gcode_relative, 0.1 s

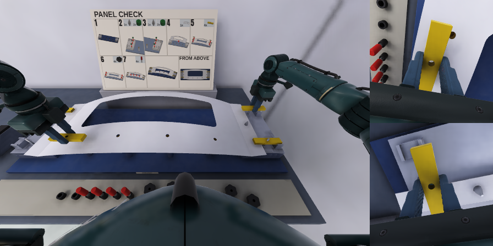R 594 -342 109, 1 -1 -100, -100 0 -1, 26. L 365 393 168, 0 -1 -100, 100 -2 0, 26. Base. Head 0 46. Camera 110 0 493, 70 0 -72, 0 -100 0

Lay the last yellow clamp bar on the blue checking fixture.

T1 G91 G1 X0.0 Y0.0 Z0.0 A0.0 B0.0 C0.0 S0.5
T2 G91 G1 X5.7 Y26.5 Z1.0 A0.2 B0.1 C0.5 S0.5
